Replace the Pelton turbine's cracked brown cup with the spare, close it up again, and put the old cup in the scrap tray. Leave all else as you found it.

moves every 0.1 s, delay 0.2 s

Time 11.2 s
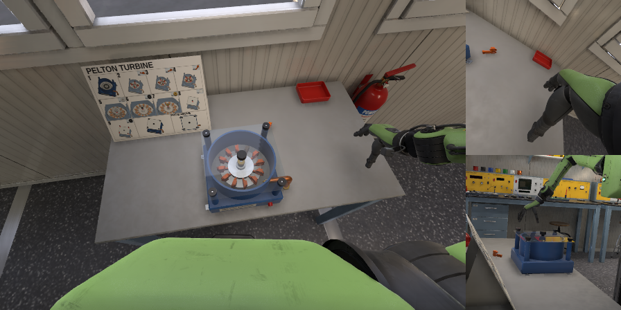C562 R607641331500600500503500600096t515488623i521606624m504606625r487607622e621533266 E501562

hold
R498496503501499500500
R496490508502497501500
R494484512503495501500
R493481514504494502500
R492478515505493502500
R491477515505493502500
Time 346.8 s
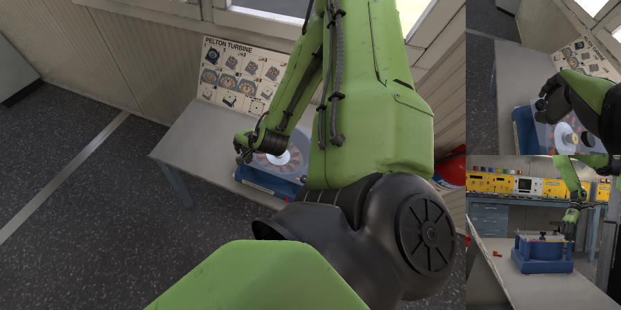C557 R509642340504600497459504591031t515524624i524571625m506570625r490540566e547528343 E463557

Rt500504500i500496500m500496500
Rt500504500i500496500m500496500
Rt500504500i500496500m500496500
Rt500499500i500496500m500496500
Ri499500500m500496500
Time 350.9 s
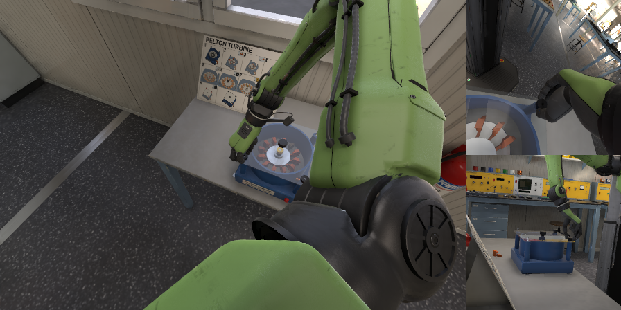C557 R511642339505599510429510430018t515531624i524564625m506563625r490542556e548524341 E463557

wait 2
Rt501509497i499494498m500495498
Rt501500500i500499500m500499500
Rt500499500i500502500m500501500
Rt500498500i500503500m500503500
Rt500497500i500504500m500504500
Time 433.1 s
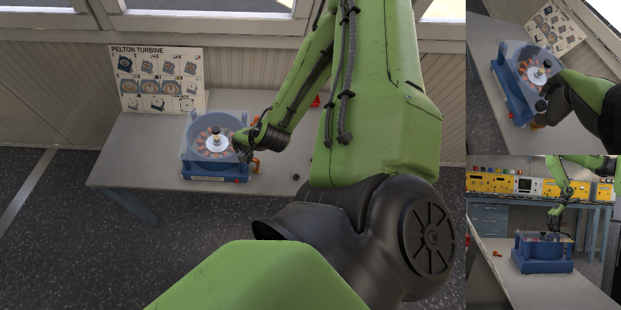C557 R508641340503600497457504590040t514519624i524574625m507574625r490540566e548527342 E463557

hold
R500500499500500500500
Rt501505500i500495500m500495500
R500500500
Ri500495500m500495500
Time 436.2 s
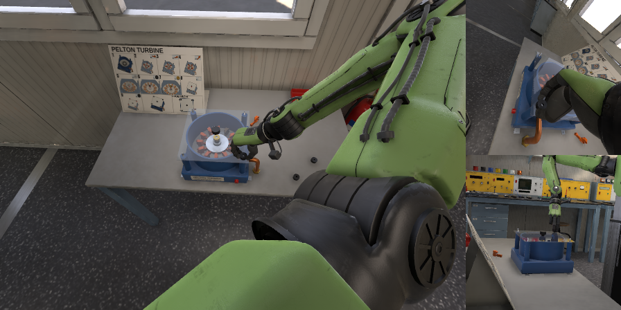C557 R508641340500600501406500535017t515529624i524561625m506561625r489544556e580537330 E463557

R500501501498481500500t500519494i498491497m499491496
R500500500500482500500t500521493i498490497m499490496
R501499500501482499500
R500499500502482498500
R500499500503482497500
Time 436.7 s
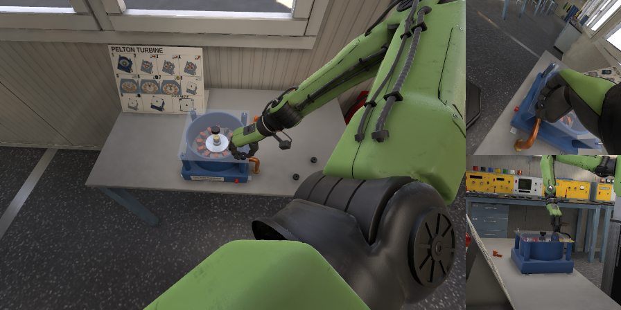C557 R509641339500600500400500502017t515529624i524561626m506561626r489544556e574533333 E463557

R500499500503482497500
R500499500503482497500
R499499500503482498500
R499499500502483498500
R499499500502484497500
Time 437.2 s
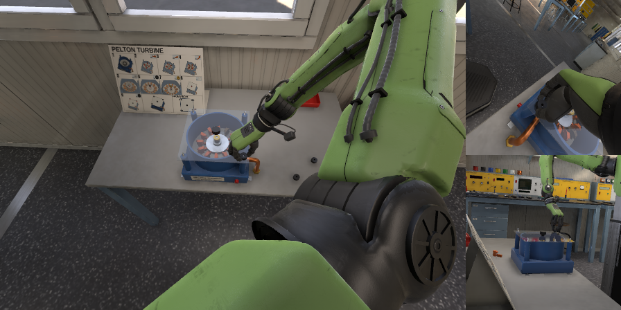C557 R509641339504600506405505469017t515530624i524562626m506561626r489544556e565528337 E463557

R499499500501484497500
R499499500501484497500
R499499500501485498500
R499499500500486498500
R499500500500486498500
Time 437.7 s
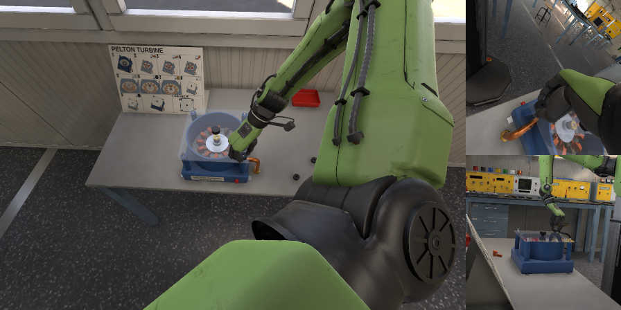C557 R510640339505599509418509443017t515529624i524562626m506561626r489544556e555525340 E463557

R499500500500488498500
Rt499519494i498489496
Rt498513496i499492497m500493497
Rt498515496m500492497
Rt499518494i499491496m500491496
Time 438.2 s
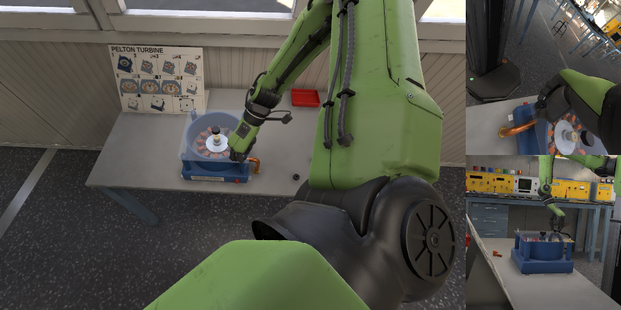C557 R510640339505599510428510431018t515529624i524561625m506561626r489544556e548524341 E463557

Rt499512496i499494498m500494497
Rt500503499i499499500m500499499
Rt500499500i499501500m500501500
R499499500500499500500t500498500i500502500m500502500
Rt500497500i500503500m500503500
Rt500495500i500506500m500507500r500499501
Rt500491500i500511500m500511500r500498505
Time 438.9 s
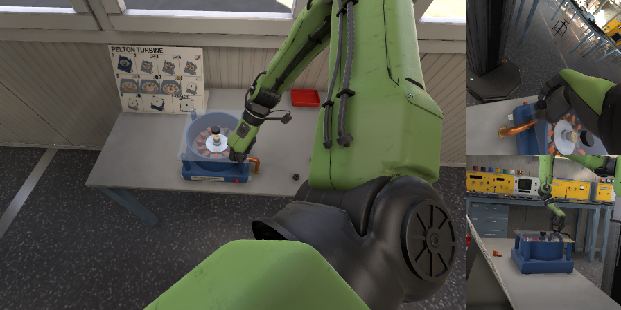C557 R509640339505599510429511431023t515526624i524564625m506564626r489544556e548523341 E463557

R500500500t500494500i500508500m500508500r501497506
Rr501498507
Rr500499505
R500500500500502500500r500500504
R500500499501507500500
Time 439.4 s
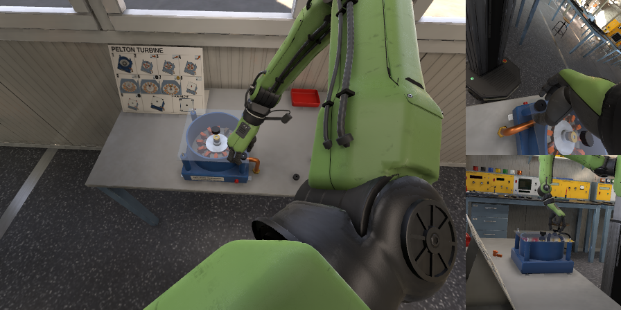C557 R509640339505599510429511431040t514519624i524574625m506574626r490540564e548523341 E463557

R500500499501511501500t501501500
R500500500500514502500
R500500500500515502500
R500500501500515502500
R500500501499515502500
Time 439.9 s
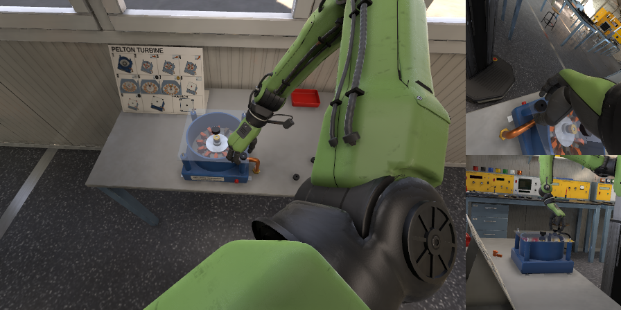C557 R509640339505599509418510444040t515519624i524574625m506574626r490540566e553524340 E463557

R500500500498516502500
R500500500498517502500
R500500500498517502500
R500500501498517503500
R500500501498517503500
